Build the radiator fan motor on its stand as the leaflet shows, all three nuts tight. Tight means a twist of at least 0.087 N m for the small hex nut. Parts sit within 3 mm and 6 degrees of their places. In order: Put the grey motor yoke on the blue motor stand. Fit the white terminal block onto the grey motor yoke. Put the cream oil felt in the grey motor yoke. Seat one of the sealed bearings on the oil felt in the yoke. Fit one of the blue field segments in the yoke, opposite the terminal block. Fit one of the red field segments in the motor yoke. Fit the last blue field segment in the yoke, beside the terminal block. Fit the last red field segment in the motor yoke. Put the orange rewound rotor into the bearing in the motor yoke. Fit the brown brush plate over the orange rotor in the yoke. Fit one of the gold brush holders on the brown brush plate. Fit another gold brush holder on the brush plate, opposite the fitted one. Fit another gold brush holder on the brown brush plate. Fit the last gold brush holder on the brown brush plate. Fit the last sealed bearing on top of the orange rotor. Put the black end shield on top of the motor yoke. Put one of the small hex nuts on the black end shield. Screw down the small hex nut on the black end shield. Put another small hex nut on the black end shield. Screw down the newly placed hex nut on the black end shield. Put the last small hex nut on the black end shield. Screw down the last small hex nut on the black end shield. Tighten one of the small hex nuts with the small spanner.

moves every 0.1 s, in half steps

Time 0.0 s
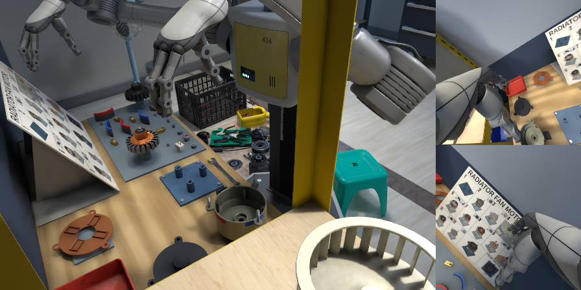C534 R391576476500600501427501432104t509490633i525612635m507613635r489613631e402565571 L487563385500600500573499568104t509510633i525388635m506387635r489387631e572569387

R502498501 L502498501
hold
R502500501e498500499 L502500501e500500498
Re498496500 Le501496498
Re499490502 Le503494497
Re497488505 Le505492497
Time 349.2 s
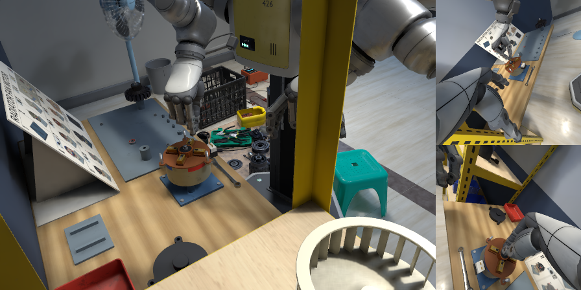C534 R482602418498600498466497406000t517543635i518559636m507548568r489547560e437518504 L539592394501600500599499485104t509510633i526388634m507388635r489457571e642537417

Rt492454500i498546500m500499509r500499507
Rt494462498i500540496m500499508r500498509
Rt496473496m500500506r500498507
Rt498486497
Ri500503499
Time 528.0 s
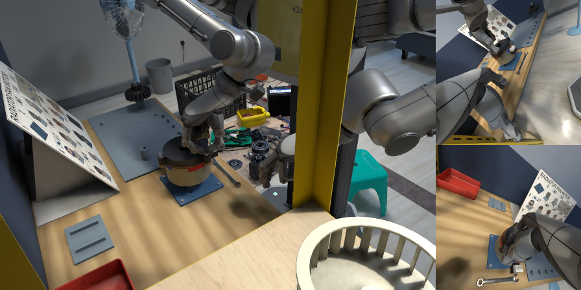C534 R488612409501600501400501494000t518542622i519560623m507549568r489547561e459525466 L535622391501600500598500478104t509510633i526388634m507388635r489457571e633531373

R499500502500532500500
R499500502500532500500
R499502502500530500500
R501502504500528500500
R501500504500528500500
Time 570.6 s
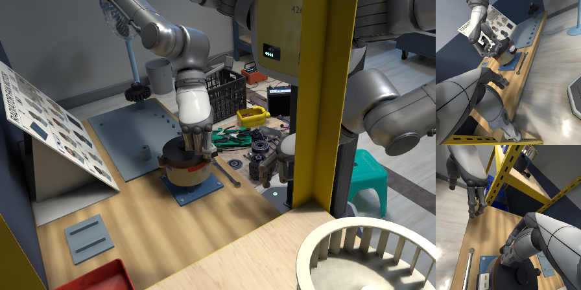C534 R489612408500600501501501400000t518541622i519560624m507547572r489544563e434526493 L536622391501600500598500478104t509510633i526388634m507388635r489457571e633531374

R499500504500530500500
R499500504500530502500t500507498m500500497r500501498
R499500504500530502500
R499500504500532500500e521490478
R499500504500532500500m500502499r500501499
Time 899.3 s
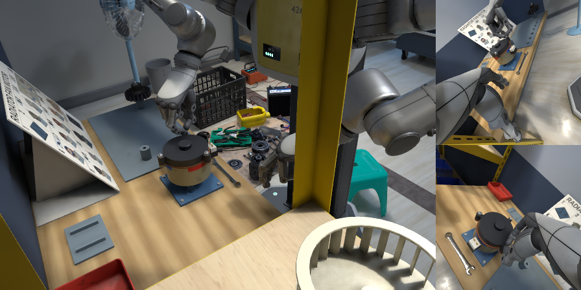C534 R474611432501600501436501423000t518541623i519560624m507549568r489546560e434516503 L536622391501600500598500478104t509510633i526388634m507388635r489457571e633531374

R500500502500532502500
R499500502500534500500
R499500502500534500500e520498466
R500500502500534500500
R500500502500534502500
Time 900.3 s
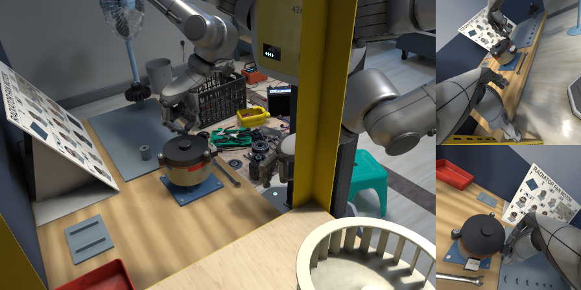C534 R474611433501600501403501477000t518541623i519560624m507549567r489546560e443516488 L536622391501600500598500478104t509510633i526388634m507388635r489457571e633531374

R501502504500536500500
R501502504500536500500t500508497
R501502504500536500500t500508497
R501500504500534500500t500508497
R501500504500534500500t500508497
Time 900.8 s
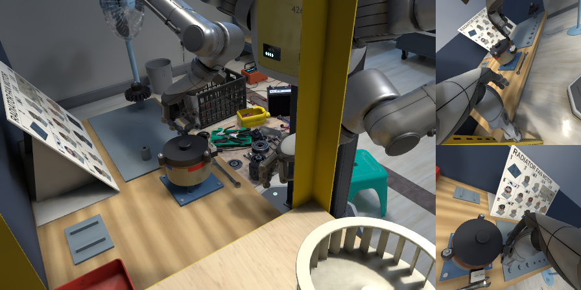C534 R474611433501600500401501511000t518541623i519560624m507549567r489546560e446519482 L536622391501600500598500478104t509510633i526388634m507388635r489457571e633531374

R500500502500534500500t500508497
R500500502500534500500t500508497
R500500502500534500500t500508497
R499502502500532500500t500508497
R499502502500532500500t500507497e507510488
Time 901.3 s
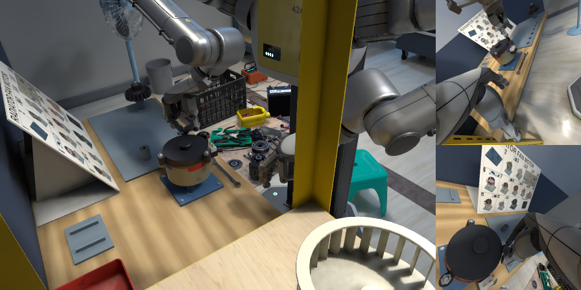C534 R474611433501600500409501542000t518541623i519560624m507549567r489546560e448522478 L536622391500600500598500478104t509510633i526388634m507388635r489457571e633531374

R499502502500532500500t500508497
R500502502500530500500t500508497
R500502502500530500500t500508497
R500502502500528500500t500508497
R500500502500528500500t500508497
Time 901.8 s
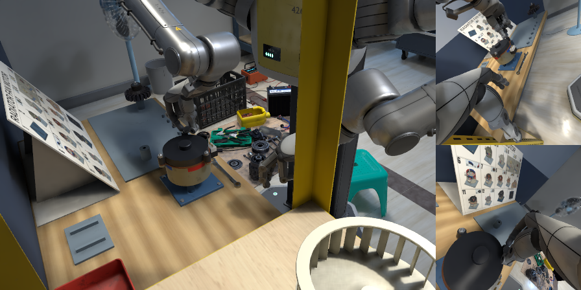C534 R474611433501600500425500566000t518541623i519560624m507549567r489546560e449525476 L535622391501600500598500478104t509510633i526388634m507388635r489457571e633531374

R500500502500526500500t500508497e504502493
R499500502500518500500t500508497e507496494
Rt500508497e503498497
Rt500508497
Rt500507497i501494497
Rt500506498i501495498
Rt500503499i501498499
Rt500499500i500501500
hold
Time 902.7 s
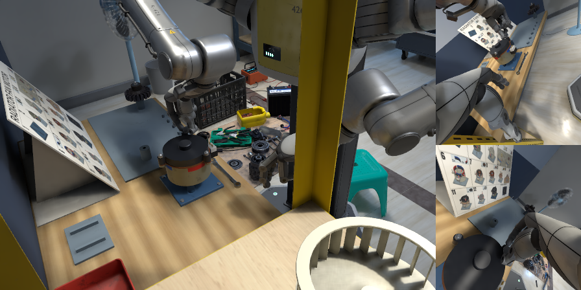C534 R474611433501600501432500574000t518541623i519560624m507549567r489546560e450524475 L536622391500600500598500478104t509510633i526388634m507388635r489457571e633531374

Rt500499500
R500500502t500498500i500502500
Rt500497500i500503500
Rt499494500i499506500m500499503r500499502
Rm500499506r500499506
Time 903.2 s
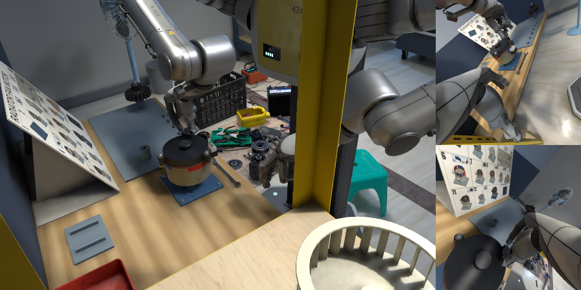C534 R474612433501600501432500574003t517537623i519564624m507548568r489546560e450524475 L536622391501600500598500478104t509510633i526388634m507388635r489457571e633531374

Rm500499506r500499507
Rm499500507r500499506
Rt500500499m499500506r500499505
Ri500500499m499500505r500499504
R501498504498490500500r500499503
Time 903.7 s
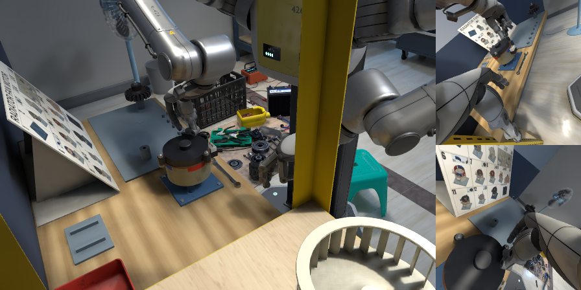C534 R474612433501600501432500573007t517534622i518568624m506547578r489544570e450524475 L536622391501600500598500478104t509510633i526388634m507388635r489457571e633531374

R501498504498480500500m500500502
R501498504500474500500
R501498504500472500500
R499498502500470500500
R499498502500470500500
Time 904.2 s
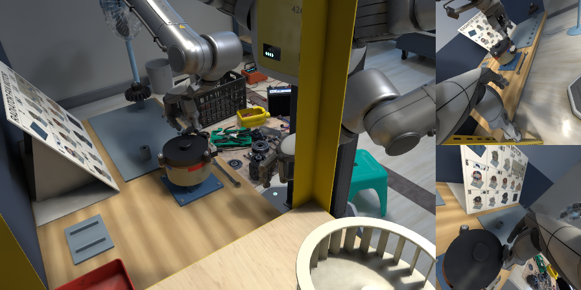C534 R474612433501600500416500555007t517534622i518568624m507547580r489543571e450522476 L536622391500600500598500478104t509510633i526388634m507388635r489457571e633531374

R501498504500470500500
R501498504500468500500
R499498504500468500500
R499500502498468500500
R499498502498468500500
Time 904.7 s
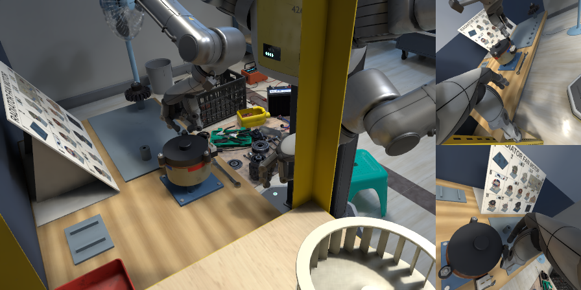C534 R474612433500600501404500527007t517534622i518568624m507547580r489543571e449519479 L536622391500600500598500478104t509510633i526388634m507388635r489457571e633531374

R499498504500466500500
R499498504500466500500
R500498502500466500500
R500498502500466500500
R501498504500466498500e491488521
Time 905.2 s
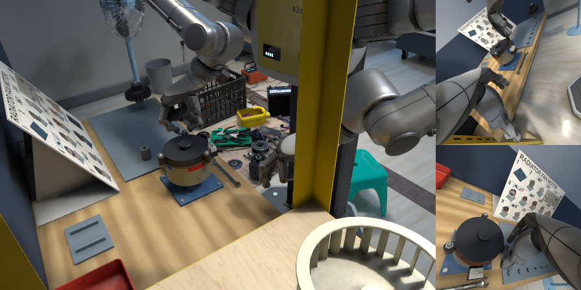C534 R474612433500600501400500495007t517534622i518568624m507547580r489543571e446517483 L536622391500600500598500478104t509510633i526388634m507388635r489457571e633531374

R499498504498464499500
R499498504498464500500
R501498504500466500500
R501498504500466500500
R499498502500466500500
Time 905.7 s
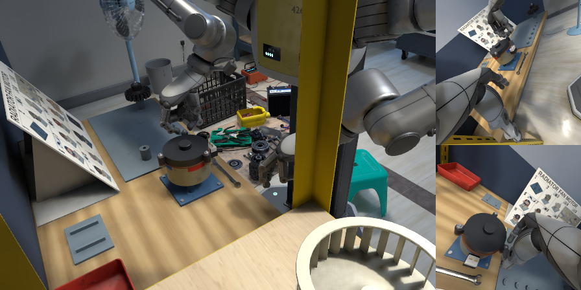C534 R474612433500600501408500462007t517534622i518568624m507547580r489543571e443514490 L536622391500600500598500478104t509510633i526388634m507388635r489457571e633531374

R499498502500466500500
R501500504500466498500
R501500504498466499500
R499498502498466500500
R499498502500468500500
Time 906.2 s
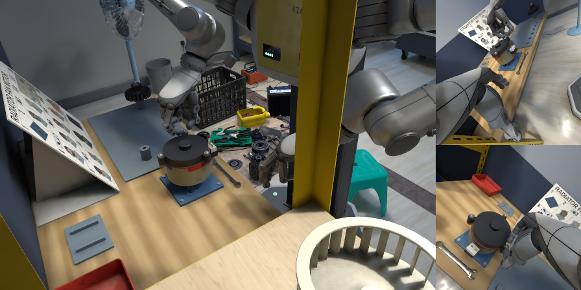C534 R474612433500600501425500434007t517534622i518568624m507547580r489543571e438514497 L535622391500600500598500478104t509510633i526388634m507388635r489457571e633531374

R500498502500468500500
R500498502498468499500
R501498504500470498500e485500531
R499498502500470500500e488498528
R499498502500470500500
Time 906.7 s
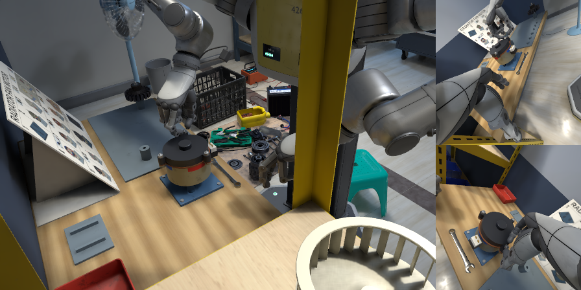C534 R474612432499600501448501414007t517534622i518568624m507547580r489543571e434514505 L535622391501600500598500478104t509510633i526388634m507388635r489457571e633531374

R500498502500472498500
R500498502500472498500
R499500502498474499500
R499498502498484499500
R499498502500494500500
